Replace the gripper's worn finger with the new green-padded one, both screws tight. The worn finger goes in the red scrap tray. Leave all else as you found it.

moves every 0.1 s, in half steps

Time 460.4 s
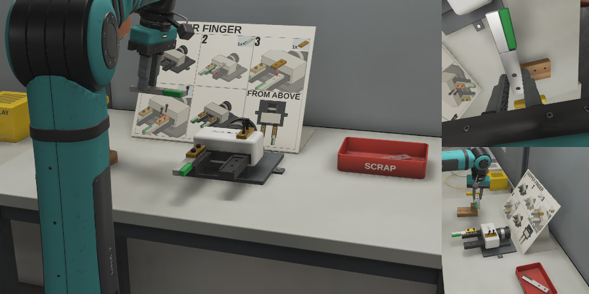C520 R462589591481598503448493415021

R616526399497616501500
R620530400497616501500
R624534401497616501500
R626536402497616501500
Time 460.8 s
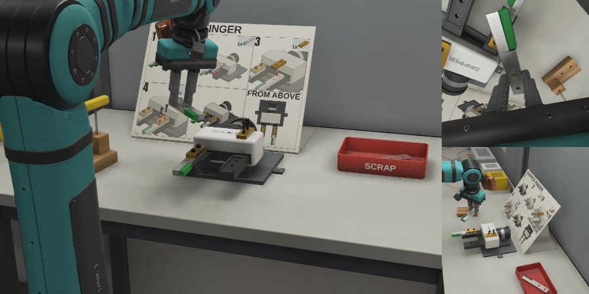C520 R481594576484598513408490461021

R625538404497616501500
R617538411499614502500
R604542424499608502500
R580560446500578500500
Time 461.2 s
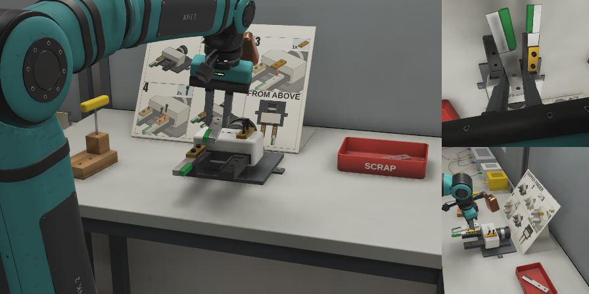C520 R498600563491598520403487520021

R559578466
R537582484
R518572495
R506546500500502500500
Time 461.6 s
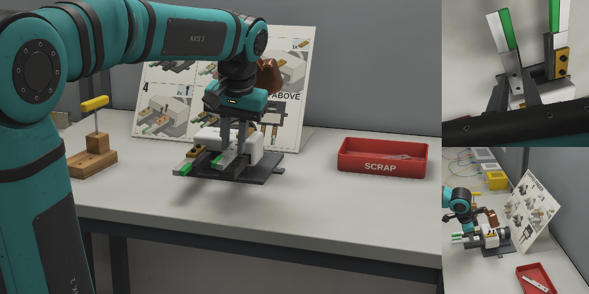C520 R504612560495598520406488532021

hold
hold
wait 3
R499498497
R499500497
